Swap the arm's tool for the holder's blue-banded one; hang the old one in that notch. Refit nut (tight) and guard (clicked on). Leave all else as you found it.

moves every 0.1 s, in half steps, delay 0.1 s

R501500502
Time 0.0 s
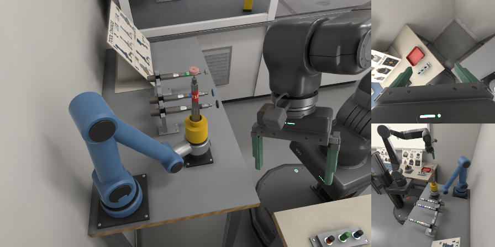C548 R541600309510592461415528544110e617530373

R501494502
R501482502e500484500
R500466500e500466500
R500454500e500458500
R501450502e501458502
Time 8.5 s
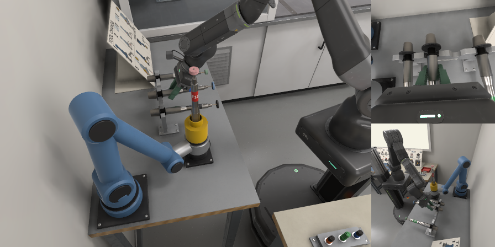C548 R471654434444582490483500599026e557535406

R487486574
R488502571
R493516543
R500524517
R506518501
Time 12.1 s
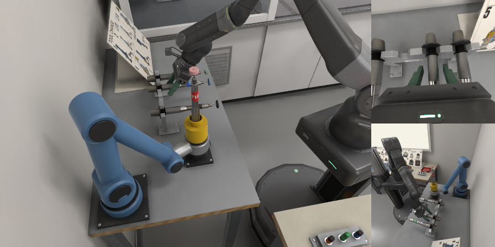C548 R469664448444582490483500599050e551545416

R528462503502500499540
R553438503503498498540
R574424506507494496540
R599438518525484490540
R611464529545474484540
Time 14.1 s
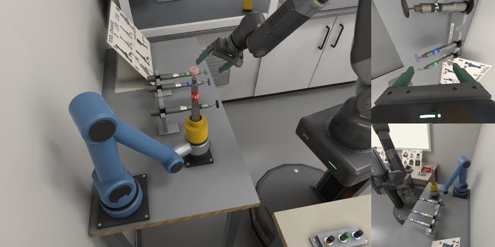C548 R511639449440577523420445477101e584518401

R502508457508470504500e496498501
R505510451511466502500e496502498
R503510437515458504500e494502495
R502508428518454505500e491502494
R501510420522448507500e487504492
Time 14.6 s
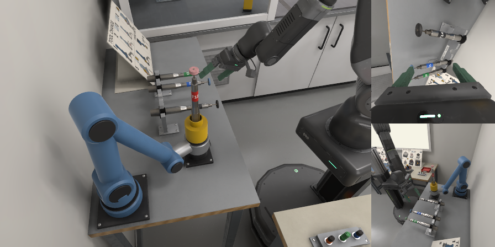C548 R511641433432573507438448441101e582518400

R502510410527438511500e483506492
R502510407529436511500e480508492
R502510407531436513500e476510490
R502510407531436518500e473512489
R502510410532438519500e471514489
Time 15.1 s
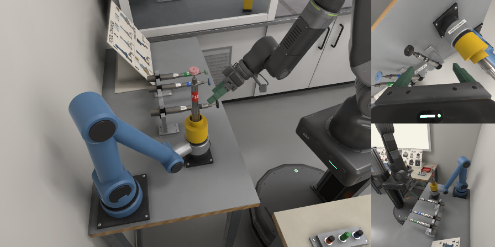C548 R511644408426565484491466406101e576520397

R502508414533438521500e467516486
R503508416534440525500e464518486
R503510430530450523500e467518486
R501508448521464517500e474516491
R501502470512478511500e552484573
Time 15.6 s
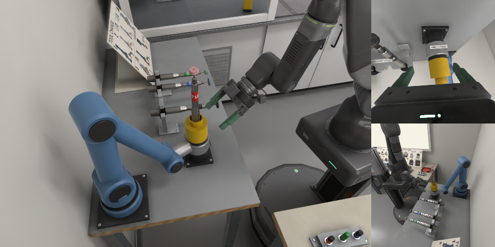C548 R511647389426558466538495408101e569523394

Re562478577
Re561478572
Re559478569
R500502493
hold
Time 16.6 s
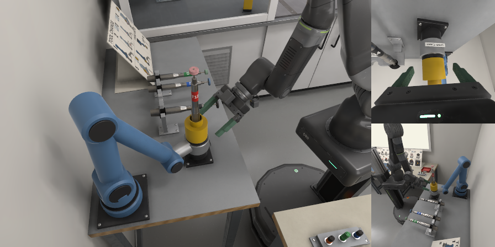C548 R502648382427557464544500410101e564526388

R438504465
R464500479
R486498493
R498498497
hold
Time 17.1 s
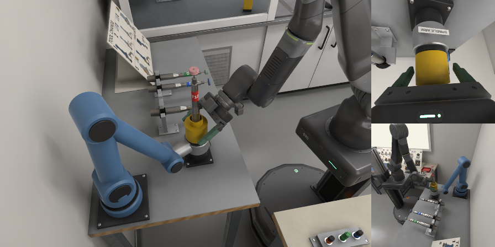C548 R492649377427557464544500410101e560528384

R503498501500500500460
R503498501500500500460
R502498499500500500460
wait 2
R503498501501500502460
R505498497501500502490
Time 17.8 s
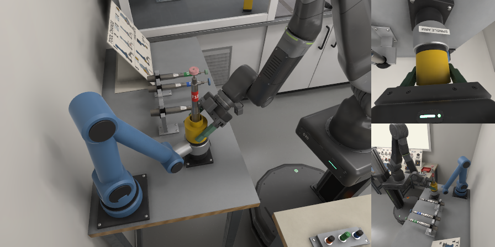C548 R492649377427557464544500410073e560528384

R503500498500500500490
R503500498500498500490
hold
R503500498500500500500
hold
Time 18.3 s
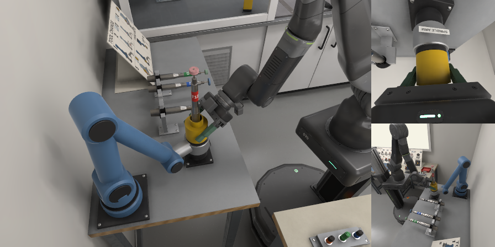C548 R492649377426557464544500410073e560528384

hold
R503496498
R503488498
R503466498
R504442499
R504410499
R503386501
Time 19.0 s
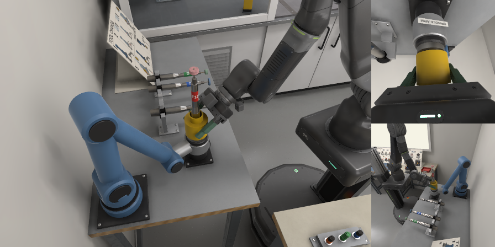C548 R493642377427557464544500410073e567524384

R503374501
R502372499
R502372499
R503374501
R503374501498498501500
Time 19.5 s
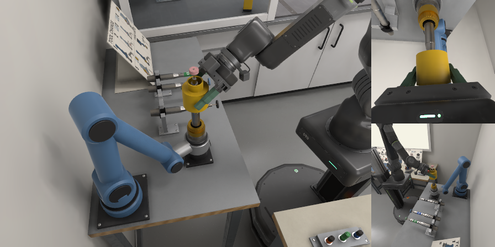C548 R493605377426557464544500410073e603509384

R502376496
R507384478500492500500
R514398457500484500500
R525438420500472500500
R536482386497462499500
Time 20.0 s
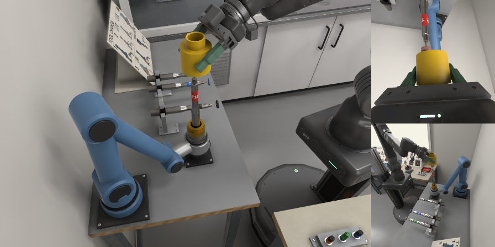C548 R495575371429557458551501414073e619506381

R540512374497456499500
R540532377500456500500
R533562395500464500500
R527590419498472501500
R518612449498480501500
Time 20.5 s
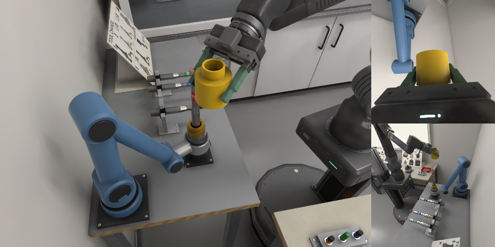C548 R504581342447558438576500436073e616507380

R511622471499488498500
R505624487
R502624496500500500500
R503626501
R503626501501504502500
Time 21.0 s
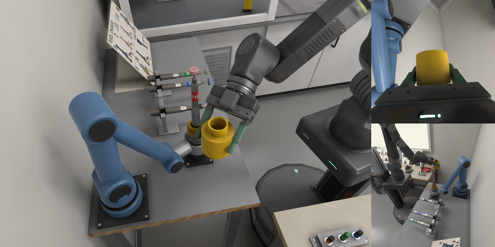C548 R506617334454557432583499444073e586514376

R500624500503508501500
R498622501502512499500
R498622501500516500500
R499624503500518500500
R499624503502520499500
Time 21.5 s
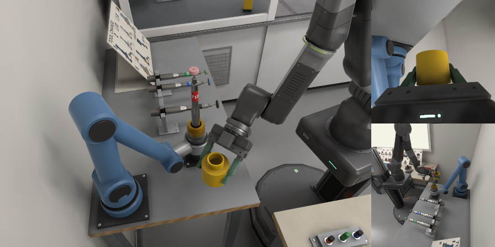C548 R506652334447557437577499436073e556533363

R498616504501520502500
R499588503501516502500
R501556502
R503530501
R503516501
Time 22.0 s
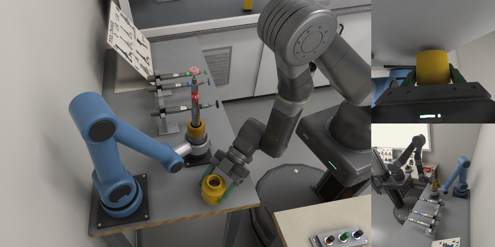C548 R505676335440557444568500427073e541553353

hold
R500500500500502500500
hold
hold
R502500499500500500526
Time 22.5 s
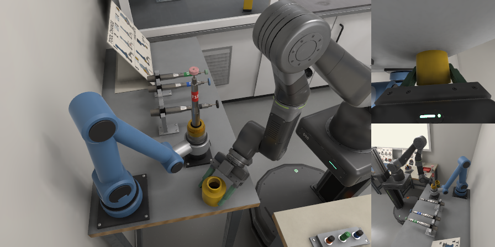C548 R505678335440557445567500426073e541554352

hold
hold
hold
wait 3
R501498502
hold
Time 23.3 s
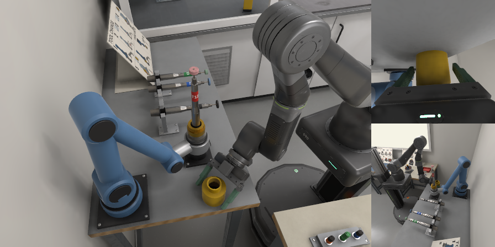C548 R505678335440557445568500426099e540554352

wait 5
R501498502
hold
hold
hold
R504472502
R506442505
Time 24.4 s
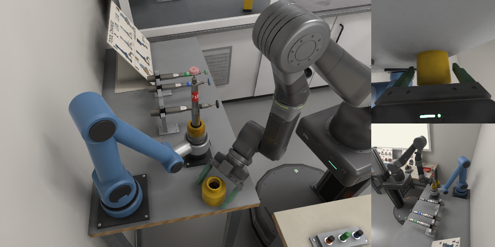C548 R505677335440557445568500426099e542552353

R508414509500502500500
R507398510500510500476
R501410516500530500500
R495434521500552500500
R492458520500560500500
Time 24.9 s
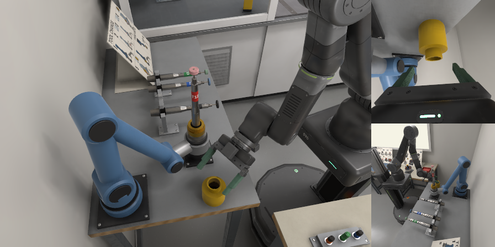C548 R506656338434557451559500419099e559533355

R493478519500558500500
R493488519500556500500
R493490519500556500500
R495490521502556499500
R496490522502558499500
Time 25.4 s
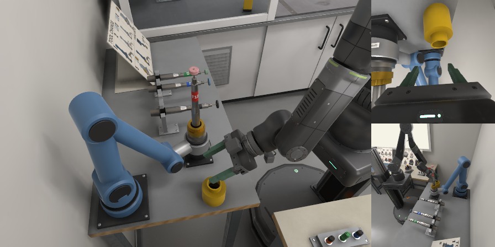C548 R504649344418556492509499400075e575525348

R494490531500566500500
R494492541499574498500
R494494552499576498500
R494496559501578497500
R495496561499578498500
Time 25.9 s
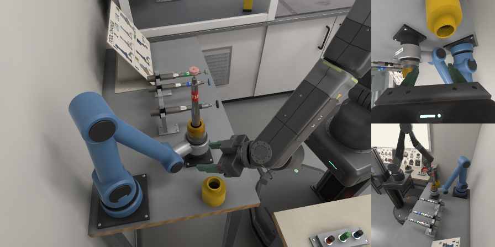C548 R502646353429557542448499414075e573525348

R496496558499576498500
R498496547500562500500
R499498534500544500500
R502498518500522500500
R503498508
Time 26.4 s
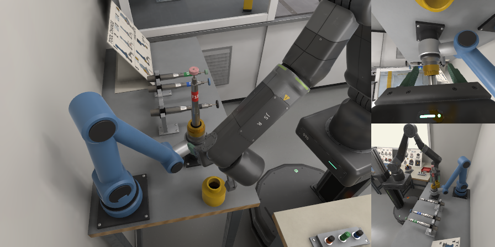C548 R501646367469558575407500462075e562532351

hold
hold
R493500522
R484504545
R480506560
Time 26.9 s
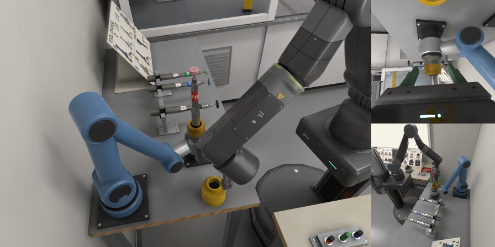C548 R500646370469558576407500463075e561532353

R481504561
R487502545
R492500524
R497498509
hold
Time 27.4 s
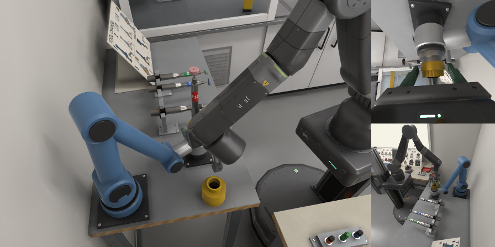C548 R496647382469558576407500463075e558533359

hold
R503498501500502500460
R503498501500502500460
R503500501500500500460
hold
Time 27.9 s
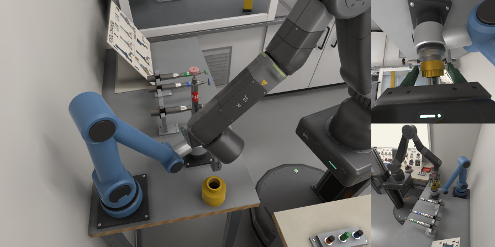C548 R496647382470558576407500464057e558533359

R500498500501500502460
R500498500501500502490
R500498500500500500490
R500498500500498500490
hold
hold
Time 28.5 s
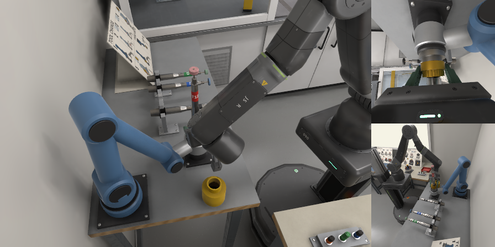C548 R496647382470557576407500463058e558533359

hold
hold
R499498498500480500500
R496498498500458500500
R493498497501438502500
R492498496501426502500
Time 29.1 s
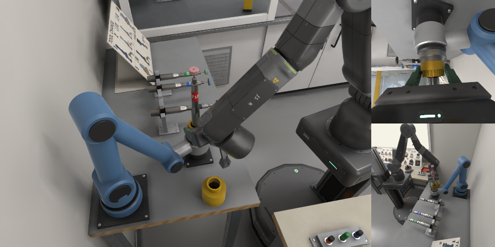C548 R495647382454557568417500444058e561530359

R493498493498426501500
R494498495498430501500
R496498493500438500500
R497498495500446500500
R497498495500452500500
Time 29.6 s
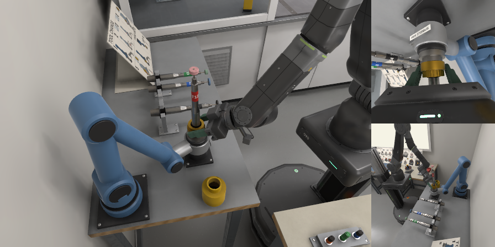C548 R494647380422557525469500405058e569524364

R498498497500454500500
R498498497500454500500
R498498497500454500500
R497498495501452502500
R498498494501450502500
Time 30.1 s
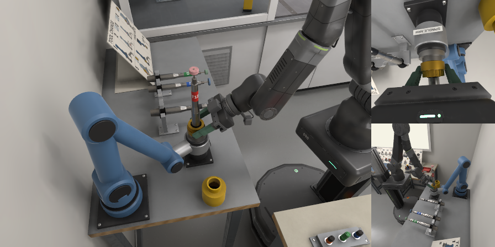C548 R494647379420557484520499402058e565525374

R498498494501448502500
R498496494501446502500
R500496493499442503500
R500496493501440504500
R500496490501436504500
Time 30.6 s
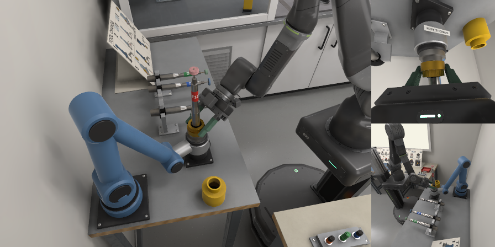C548 R494647378437558449563499422058e562528392

R502496492499432503500
R503496491498428504500
R504496492498424504500
R506496491498422504500
R505498494497434502500
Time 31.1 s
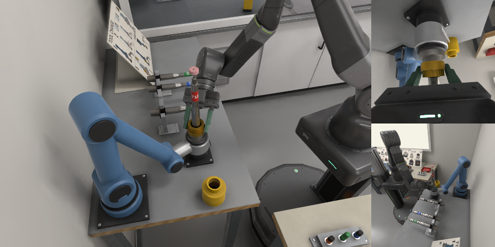C548 R496647377483558420598499479058e557536409

R504498495497452502514
R502498496497474502512
hold
R499498496498498501500
R501496497498502501500
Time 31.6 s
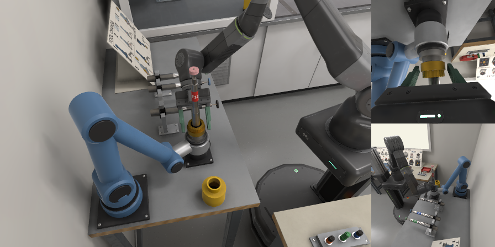C548 R497647376508557419600500510072e550544412

R499496498498518501500
R499496498499538503500
R496496498499560503500
R493498497500576500500
R493498500500580500500
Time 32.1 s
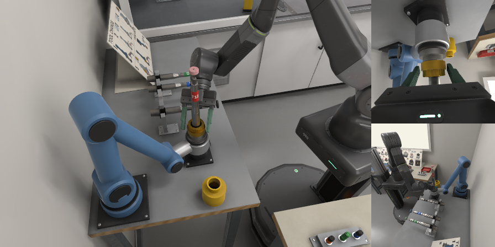C548 R495647376474557422595500468070e557536409

R495498503500576500500
R496500505500572500500
R498500504502566499500
R498500504502562499500
R498498504501558502500
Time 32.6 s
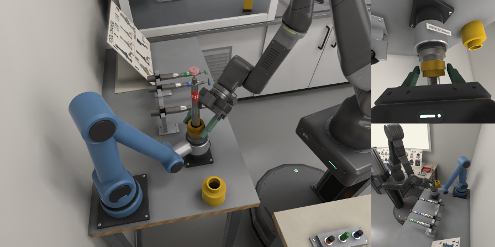C548 R494647378432557454556499417070e562528391

R498500504501556502500
R498498504502556499500
R499498503502554499500
R501498502501552502500
R499498503501548502500
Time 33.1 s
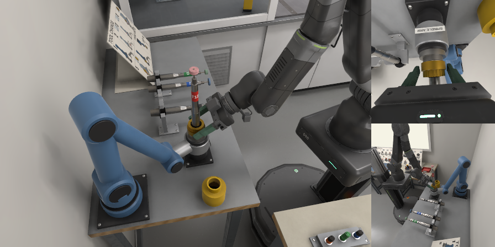C548 R494647380418557493508500400070e566525371

R499498503500548500500
R499498503500548500500
R500498500500548500500
R499498503500552500500
R502498506499560498500
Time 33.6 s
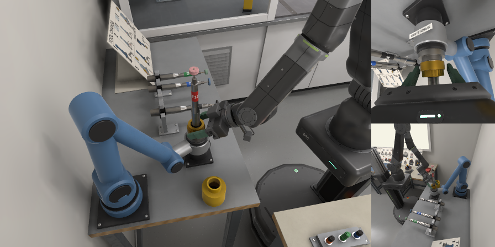C548 R493647380422556527467500406070e569524365

R506500508499568498500
R509502506499574498500
R509502506499580498500
R509500503499572498500
R508500502499550498500
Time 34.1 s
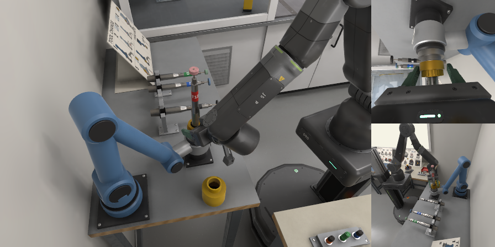C548 R495647382461557572412500452070e561531359

R507500503500528500460
R504498502500510500460
R503498501500502500460
hold
hold
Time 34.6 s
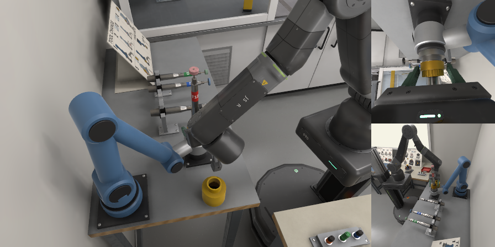C548 R496647382471558576407500464058e558533359

R500500500498498501490
R500500500498498501490
R500500500501500502490
R500500500501500502500
hold
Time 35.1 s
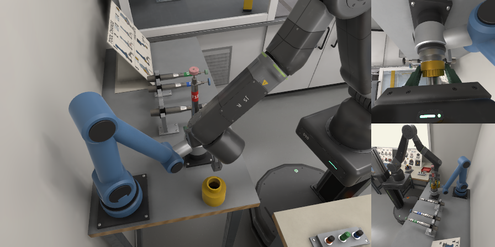C548 R496647382470557576407500464058e558533359

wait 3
R497500499498480501500
R494500499498458501500
R492498498499436503500
R491498497499424503500
R491498494498424501500
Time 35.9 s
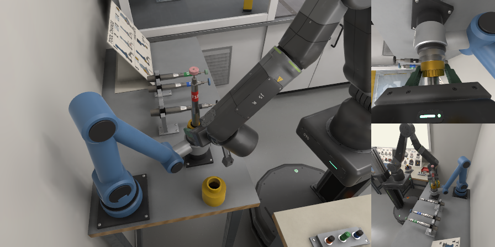C548 R495647381444557560426500432058e566527361

R494498495500430500500
R496498493501438502500
R498498494501448502500
R499498496500452500500
R499498496502454499500
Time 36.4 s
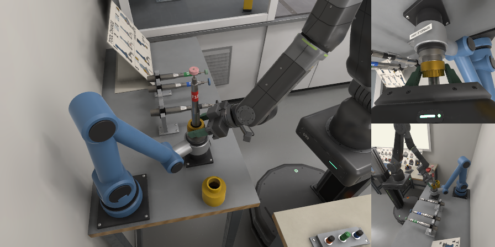C548 R494647380420557517478499402058e569524366

R499498496503454501500
R499498496501452502500
R499498496501452502500
R499498496501452502500
R501498494501448502500
